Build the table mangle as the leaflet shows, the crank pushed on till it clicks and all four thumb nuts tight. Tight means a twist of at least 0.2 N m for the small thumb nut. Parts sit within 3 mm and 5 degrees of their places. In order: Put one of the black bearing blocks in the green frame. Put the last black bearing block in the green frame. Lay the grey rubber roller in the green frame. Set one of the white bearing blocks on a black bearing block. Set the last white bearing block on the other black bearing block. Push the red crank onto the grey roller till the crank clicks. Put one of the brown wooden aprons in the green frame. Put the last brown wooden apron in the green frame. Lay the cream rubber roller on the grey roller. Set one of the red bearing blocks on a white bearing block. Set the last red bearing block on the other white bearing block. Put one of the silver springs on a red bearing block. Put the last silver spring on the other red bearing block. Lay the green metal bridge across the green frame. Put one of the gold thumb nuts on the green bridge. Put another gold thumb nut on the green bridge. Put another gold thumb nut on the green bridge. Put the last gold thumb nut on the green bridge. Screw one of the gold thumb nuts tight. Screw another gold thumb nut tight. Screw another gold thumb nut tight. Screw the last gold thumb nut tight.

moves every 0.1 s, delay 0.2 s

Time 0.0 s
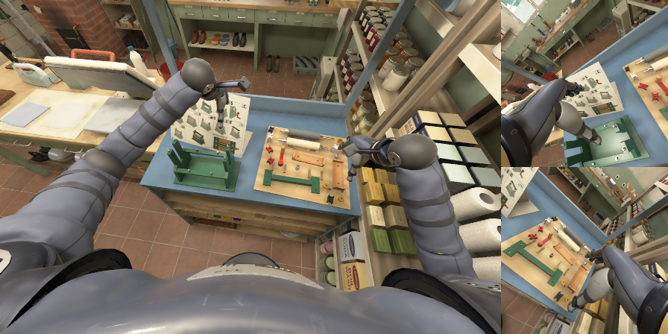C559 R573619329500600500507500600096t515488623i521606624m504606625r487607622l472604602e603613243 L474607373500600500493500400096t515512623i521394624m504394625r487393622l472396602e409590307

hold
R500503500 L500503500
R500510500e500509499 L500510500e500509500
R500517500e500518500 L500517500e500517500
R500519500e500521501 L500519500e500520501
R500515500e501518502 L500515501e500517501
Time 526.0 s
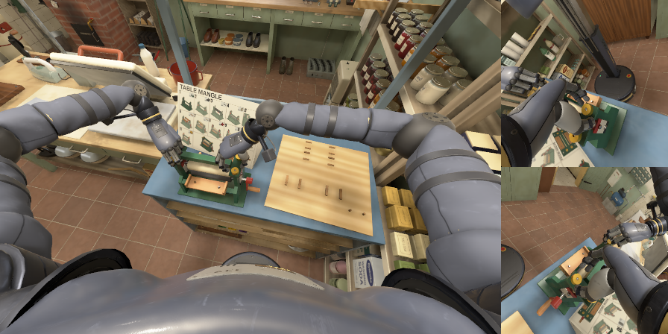C559 R483625329500600500401500488036t515521625i524572625m507572625r490541566l478539559e582568309 L427631342500600500439500579035t515478624i524428625m506428625r490460566l478461559e380560298

hold
Lt500496500i500505500m500505500
Lt500496500i500505500m500505500
Li500505500m500505500
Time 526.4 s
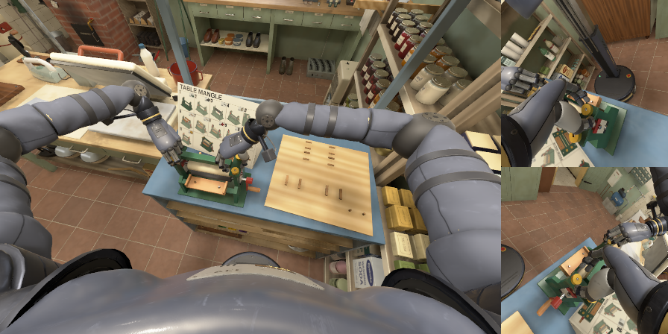C559 R484625329500600500401500488036t515521625i524572625m507572625r490541566l478539559e582568310 L427631342500600500439500580028t515475624i524432625m506432626r490460566l478461559e381560299

Lt500496500i500505500m500501500
Lt500496500i500506500
Lt500496500i500501500
L500500500500508500500t500498499i499502499m500504498
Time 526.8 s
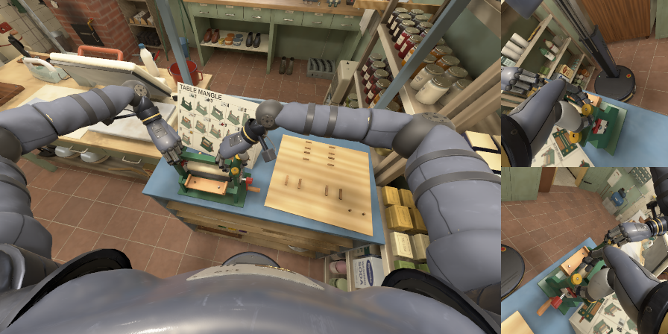C559 R483625329500600500401500488036t515521625i524572625m507572625r490541566l478539559e582568310 L427631342500600500439500580021t515471624i524437626m506435626r490460566l478461559e380560299

L500500500501526500500t501492498i499505498m500508498r500500498l501500498
L500499500501538500500t502486495i498509497m500510496r500500497
L501499500500542501500t501484495i499509497m500509497l501499497e520496520
L500499500500543501500t498486495m500506497r500500497
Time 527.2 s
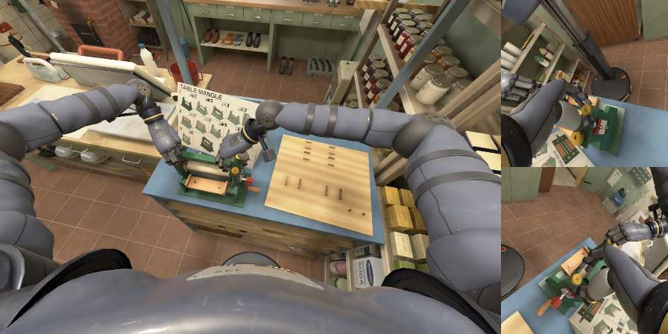C559 R484625329500600500401500488036t515521625i524572625m507572625r490541566l478539559e582568310 L427631342501600501462500593018t517470624i524438626m506437625r490460565l479461558e385560303

L500499500500543501500t494485495m500506498r500500497l501500497
L499499500500542501500t491486495l500500498e512494510
L500499500500542500500m500508498r500500497l500500498
L503499499500535500500t491487496m500508497l500500498e506490506
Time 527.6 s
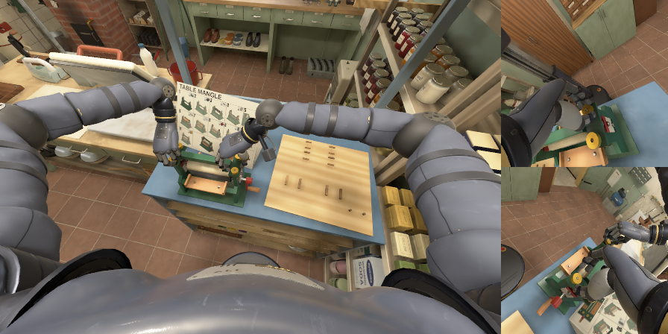C559 R483625329500600500401500488036t515521625i524572625m507572625r490541566l478539559e582568309 L427631342500600501526499597015t522468623i524440625m506437625r490460561l479460555e391558308

L504499498500518500500t491488496i500501500r500499497l500499498
hold
Lt489490496m500509496l500499498
hold
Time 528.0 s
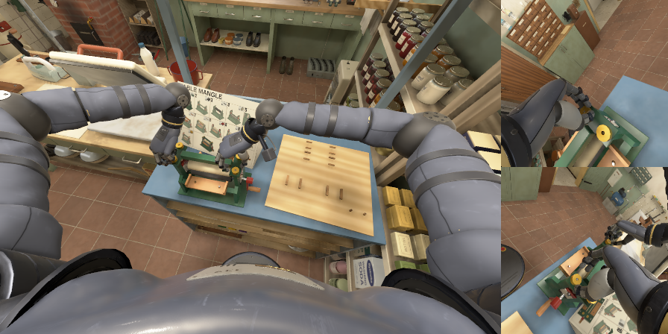C559 R484625328500600500401500488036t515521625i524572625m507572625r490541566l478539559e583568309 L427630342500600501561500579010t521466623i523444623m506437625r490460559l479460553e393555309

L505498497500498500500t493494498m500505498
L505498497500493500500t500499500m500501500l500500501
L505497497500481499500t500501500i500498500m500498500
L504498497500464499500t500503500i500497500m500498500e495503496
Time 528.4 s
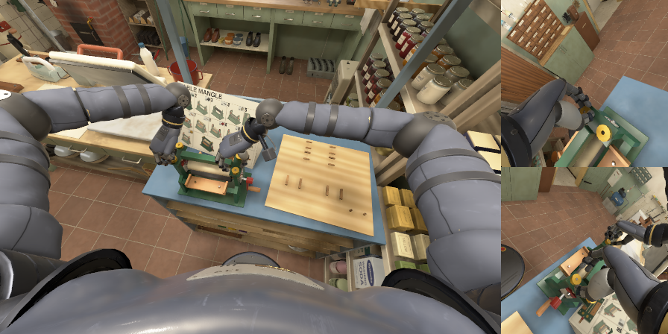C559 R484624328500600500401500488036t515521625i524572625m507572625r490541566l478539559e583568309 L427630342499600500558500581011t521466623i523444624m506436626r490459557l478459552e393555310

L503499498500452499500t499503500i500496500m500497500e490505491
L502499498500448499500t498507500i500490500m500494499r500500502l500500501
L501500499500448499500t495510500i500488500m500494499r500501504l501502503e480504482
L500500500500449499500t494509501i500487501l501502503
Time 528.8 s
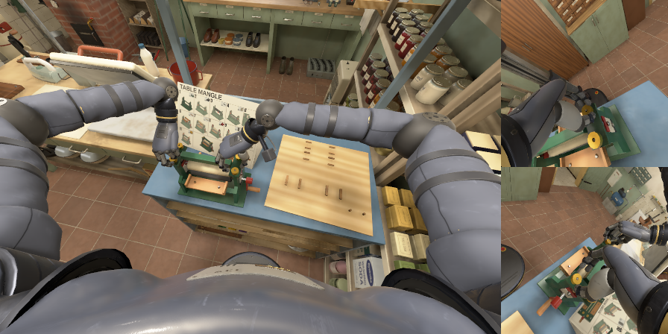C559 R483625329500600500401500488036t515521625i524572625m507572625r490541566l478539559e582568310 L427631342500600500498500600021t521471624i524438624m506432626r490459558l478459553e389558306

L500500500500448500500t496504501i500495501l500501502
L500501499500448500500r500499504l500500502e472500469
L500501499500458499500t499499500
L500500500500479499500
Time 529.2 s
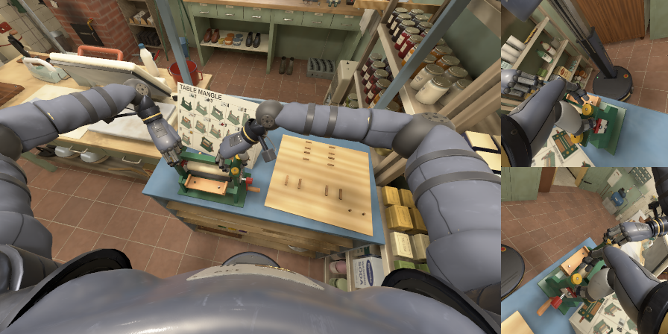C559 R483625329500600500401500488036t515521625i524572625m507572625r490541566l478539559e582568309 L427631342499600500428499569037t516479625i524427625m506428625r490460562l478461556e378559296

L500500500501494499500r500500502l501500502
hold
hold
Lt500495500i500504500m500504500l500500502
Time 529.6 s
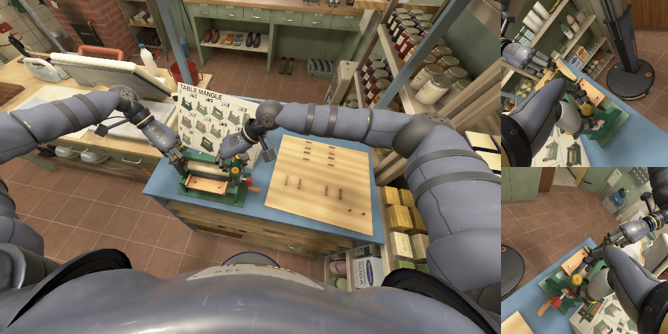C559 R483625329500600500401500488036t515521625i524572625m507572625r490541566l478539559e582568310 L427631342500600501416500554036t515478624i524428625m506428625r490459565l479461558e375559292

Ll500500501
Lt500495500i500504500m500504500
Lt500496500i500504500m500504500
Lt500496500i500504500m500504500
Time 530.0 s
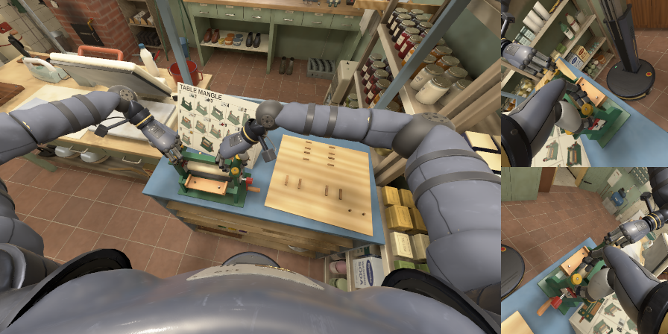C559 R484625329500600500401500488036t515521625i524572625m507572625r490541566l478539560e582568310 L427631342500600501416500554027t515474624i524432625m506432625r490460566l479461559e375559292

Lt500496500i500505500m500504500
Lt500496500i500505500m500499500
Lt500496499i499502499m500502499
Lt501483494i498508497m500508497r500500498l500500498
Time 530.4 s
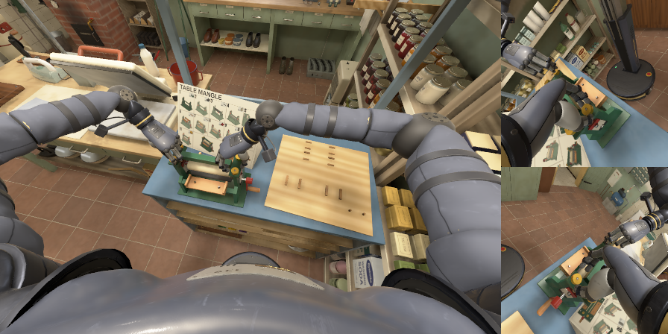C559 R483625329500600500401500488036t515521625i524572625m507572625r490541566l478539559e582568310 L427631342500600501416500554021t515470625i524436626m506434625r490460566l479461559e375559292

Lt503471488i498514495m499514494r500500497
L500500500500511500500t504471488i498515495m499514494l501500497
L501500500500532500500i498516495m500514494r500500497e518499523
L502500500500548501500r500500497l501499497
L501499499500553501500t501470486i497516494m501515494
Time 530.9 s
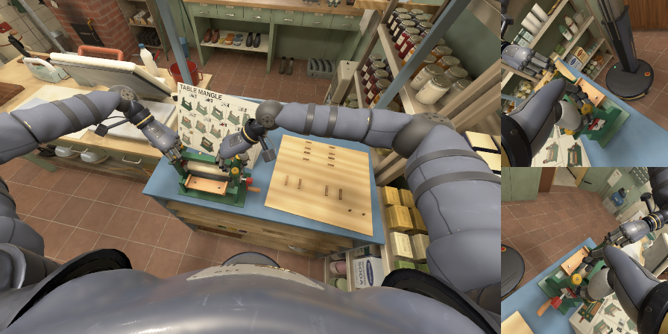C559 R484625329500600500401500488036t515521625i524572625m507572625r490541566l478539559e582568310 L427631342501600501424500565016t516467624i524437625m505436624r490460563l479461557e379559297

L499499498499554501500t496469485i496518493r500500497l500500498e525498523
L496499497500555501500t491470486i497520493m500511495l500500498
L495499498501555501500t486472486i497521492r499499497l500500498e517492515
L494499499501554502500t481473487i498522491m501506496l500499498e512489511
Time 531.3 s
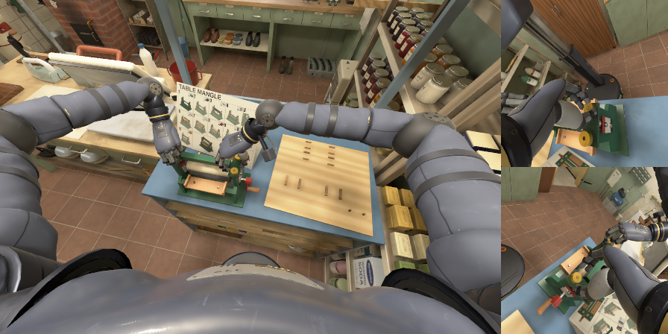C559 R483625328500600500401500488036t515521625i524572625m507572625r490541566l478539559e581568309 L428631342501600500494500600010t530464622i523435625m505442623r491460560l479460554e389559306

L493498500500544502500t477476488i497524491m502503498
L493497501500523502500t486478490i498523492m501506496r500499498l500499499
hold
hold
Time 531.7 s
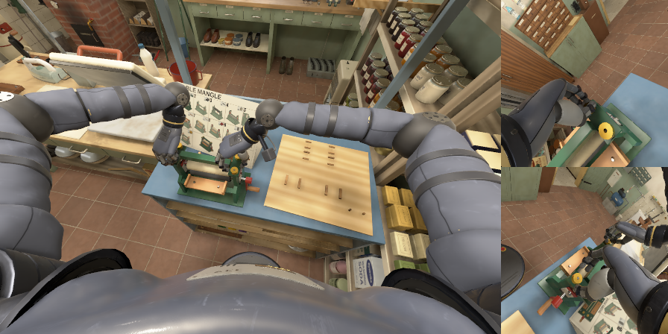C559 R483624329500600500401500488036t515521625i524572625m507572625r490541566l478539559e581568310 L428631341501600500560500580000t535452617i523435625m505449621r490459557l479459552e392555311

L493498502501500500500t486481492i496523492m501506496r500498499l500499499
hold
hold
Lt487484492i497521492m500505496r500500501l500500501
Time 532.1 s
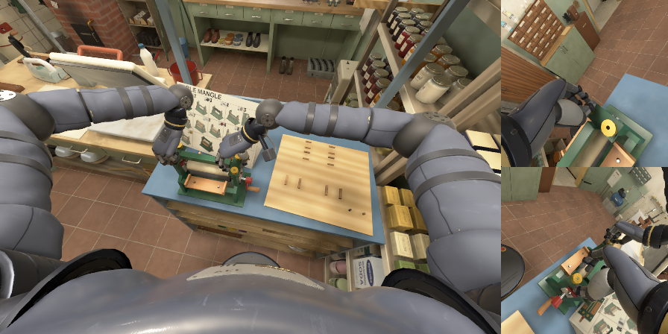C559 R483624329500600500401500488036t515521625i524572625m507572625r490541566l478539560e581568310 L428631341501600499562500579000t535451618i524436626m504450622r490458556l478459551e393555311

L493499503t484498500i499511496m501495500r500502503
Lt481519506i500498499m501484503r500504506l501501504
Lt481528506i501492499m501481503r500502509l501502505
Lt478533507i500492499m501479504r500501507
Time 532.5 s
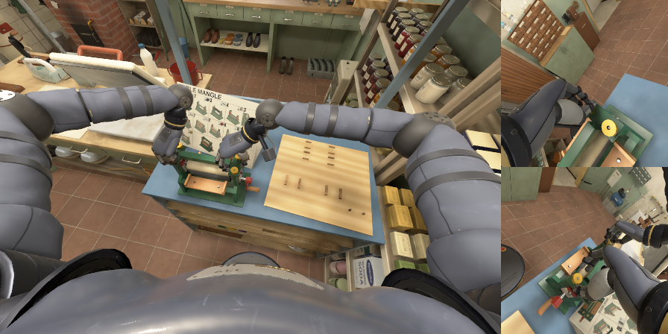C559 R483624329500600500401500488036t515521625i524572625m507572625r490541566l478539559e581568310 L428631341501600499562500578000t536450617i523435626m505450621r490459558l478458552e393555311

Lt474536507m502474505
Lt480526501i500498500m503479503r500500502l500500502
Lt496504500m501495500
L502499500500498500500t500498500m500503500l500500502
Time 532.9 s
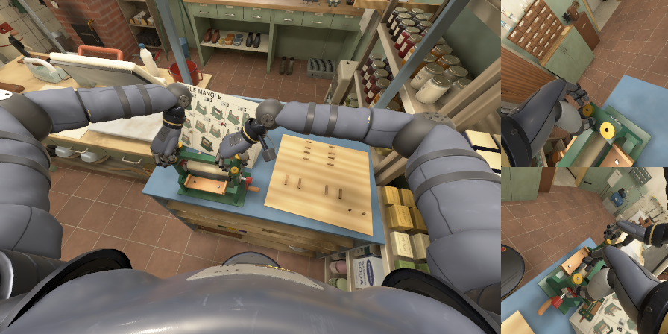C559 R484625329500600500401500488036t515521625i524572625m507572625r490541566l478539559e582568310 L427630342500600500561500579044t513484625i524427625m506424626r490460565l479460557e393555310

L505497500501493500500t502494500i500501500m499506500
R503499500 L504498500501482500500t502494500
L500500499500464500500t502496500m500502500l500501501
L498500500500451500500e490504492
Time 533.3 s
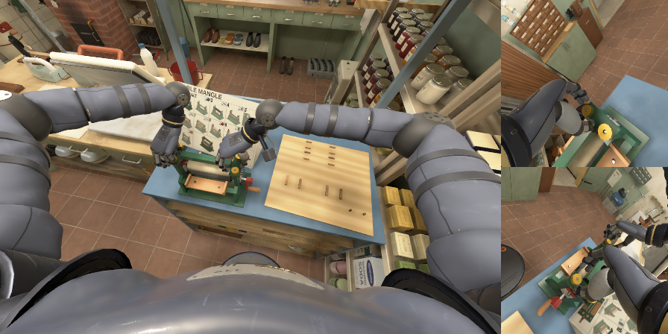C559 R483624329500600500401500488036t515521625i524572625m507572625r490541566l478539559e581568310 L427630342500600501550499587038t513481624i524428625m506427626r490460566l478460559e392556310

R497500500 L497500500500447499500
L498500499500447499500
L500501499500447499500e477503479
L501501499500457499500
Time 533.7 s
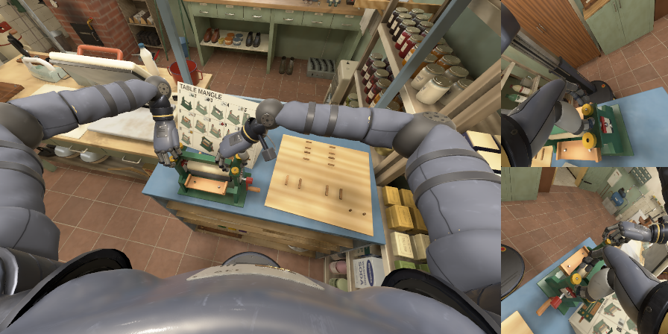C559 R483625329500600500401500488036t515521625i524572625m507572625r490541566l478539559e582568309 L427630342500600500475500597035t515479624i524428625m506428625r490460566l478461559e386558304

L500500499500479500500
L500500500500495500500
hold
hold
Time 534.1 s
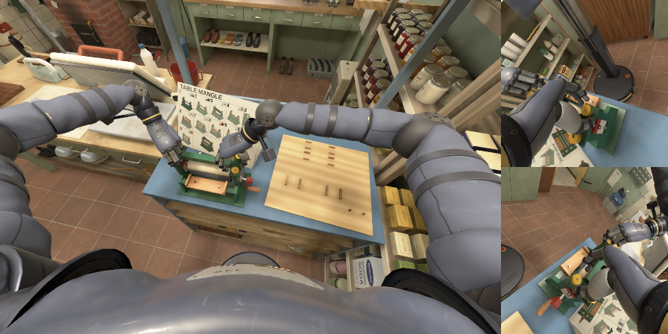C559 R483625329500600500401500488036t515521625i524572625m507572625r490541566l478539559e582568310 L427631342500600500440500580035t515478624i524428625m506428625r490460566l478461559e381559299

hold
Lt500497500i500502500m500504500
R500500499 Lt500495500i500504500m500505500
Li500504500m500505500
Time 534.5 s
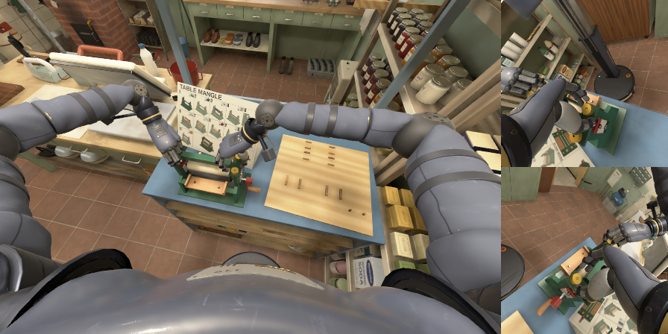C559 R483625329500600500401500488036t515521625i524572625m507572625r490541566l478539559e582568310 L427631342500600500440500580034t515478624i524429625m506429625r490460566l478461559e381559299

Lt500495500i500504500m500505500
Lt500495500i500504500m500505500
Li500504500m500503500
Lt500496500i500504500m500500499
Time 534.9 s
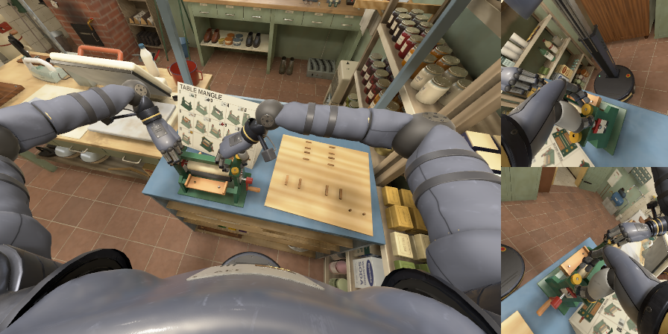C559 R483625329500600500401500488036t515521625i524572625m507572625r490541566l478539559e582568310 L427631342500600500440500580023t515472625i524434625m506434626r490460566l478461559e381559299

Lt500501500i500504500
L500500500500502500500i500504500
L500500500500516500500t500496499i500501500m500503500
L500499500500533500500t501491498i499502499m500505499r500500498l501500499
